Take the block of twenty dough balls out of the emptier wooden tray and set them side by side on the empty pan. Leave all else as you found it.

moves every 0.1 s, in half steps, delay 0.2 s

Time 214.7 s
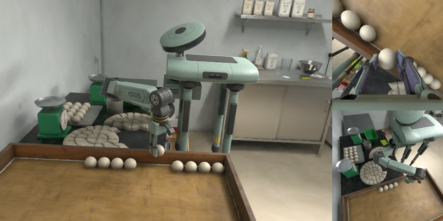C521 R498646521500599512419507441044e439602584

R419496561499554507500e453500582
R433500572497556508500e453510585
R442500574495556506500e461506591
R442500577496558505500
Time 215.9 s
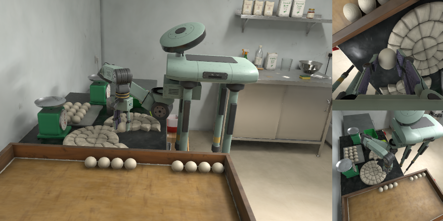C521 R455643563500600502414499551044e427600648

R445500573500556500500
R445500573500556500500
R443500572499556502500
R441500571497556500500
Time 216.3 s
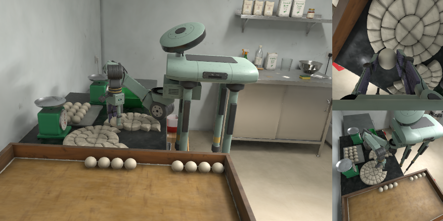C521 R444643579500600500441500581044e433602668

R441500568497556498500
R442500567497554498500
R440500570496554499500e543514562
R440498573494554498500e544516558
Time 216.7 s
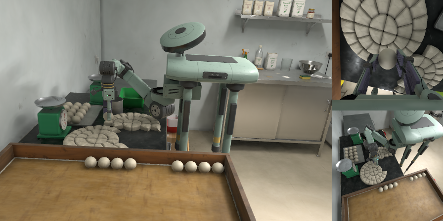C521 R432643593501600497478503598044e442604684

R439498574495556496500e545514553
R439500574495556496500
R440500570495556496500
R440500570494556495500
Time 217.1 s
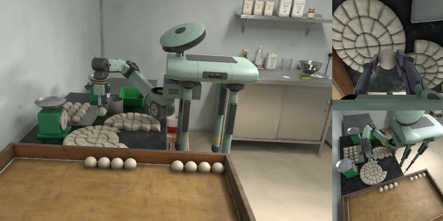C521 R420643609501600492518507598044e452608695

R437504573497556495500
R436510574498552493500
R436520572499542494500
R438530568500528497500
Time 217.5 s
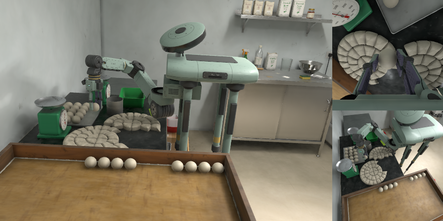C521 R407644624502599488555509583044e459608701

R444546561500516500500
R457554545502506501500
R473562525
R487564507
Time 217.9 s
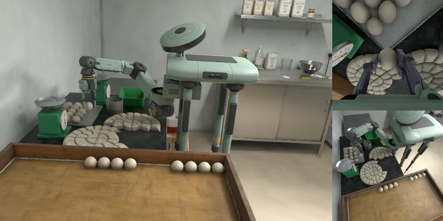C521 R395651638502599487570508571044e460613704

R497560495
R499552492
R499544492e492526504
R499538492
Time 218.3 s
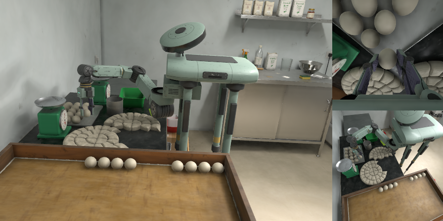C521 R392664639502599488570508571044e459619705

R498528493
R498520493500500500516
hold
R498506499
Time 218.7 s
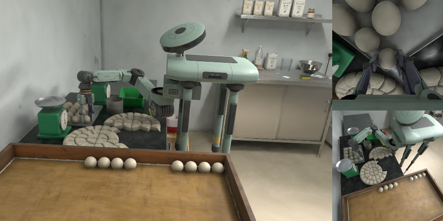C521 R392671638502599488570508571044e457622705

hold
hold
R502502501
hold
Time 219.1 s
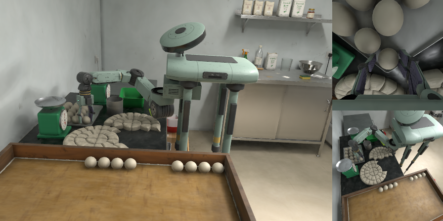C521 R392672637502599488570508571059e457622705

R500496500
R502464501
R506424499
R521394486
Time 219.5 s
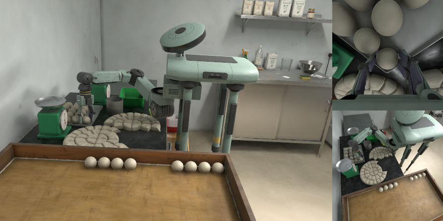C521 R392671637502599488570508571059e457621705

R540386465500496500500
R564404436500484503500
R580432418500468503500
R583462418502454504500
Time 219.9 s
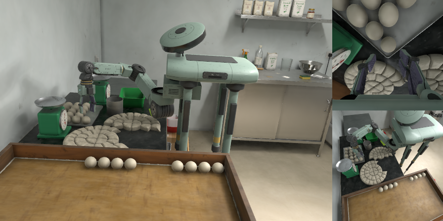C521 R397650633501599488568508573060e459610702

R579482422503446505500e473496479
R574496429503444505500
R571502429505442504500
R571502429508440503500
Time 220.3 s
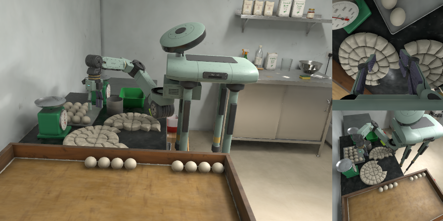C521 R414643616500600490541509591060e455607697

R573500427508440503500
R571498426506444502500
R571498426504444501500
R571498426504442501500
